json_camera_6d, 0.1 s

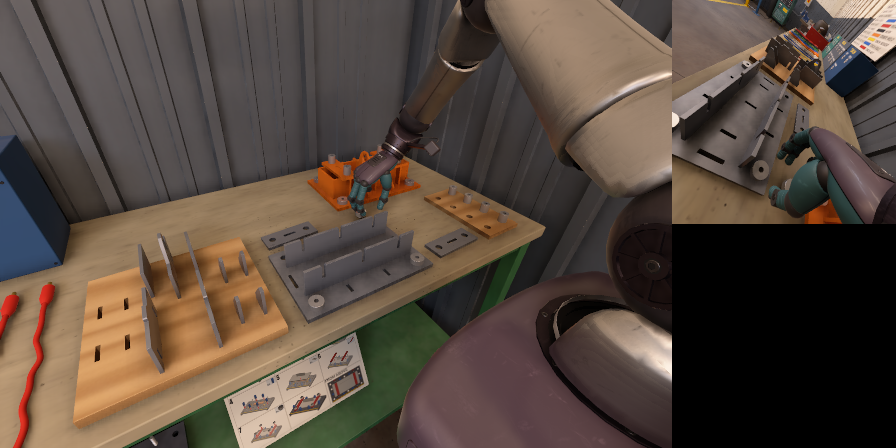R 87 -41 771, 0 83 56, -91 23 -35, 38, tips 15 20 124, 24 73 125, 6 73 125, -10 41 61, -21 39 56. Base. Camera 434, 1 -83 -56
{"arm": {"position": [0.087, -0.041, 0.771], "rotation": [0.418, 0.510, -0.752, -0.908, 0.232, -0.348], "gripper": 0.038, "thumb": [0.015, 0.020, 0.124], "index": [0.024, 0.073, 0.125], "middle": [0.006, 0.073, 0.125], "ring": [-0.010, 0.041, 0.061], "little": [-0.021, 0.039, 0.056]}, "base": [0.000, 0.000, 0.000]}

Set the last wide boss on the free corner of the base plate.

{"arm": {"position": [0.073, -0.056, 0.792], "rotation": [0.270, 0.539, -0.798, -0.963, 0.148, -0.226], "gripper": 0.038, "thumb": [0.015, 0.020, 0.124], "index": [0.024, 0.074, 0.125], "middle": [0.006, 0.073, 0.125], "ring": [-0.010, 0.041, 0.063], "little": [-0.021, 0.039, 0.057]}, "base": [0.000, 0.000, 0.000]}
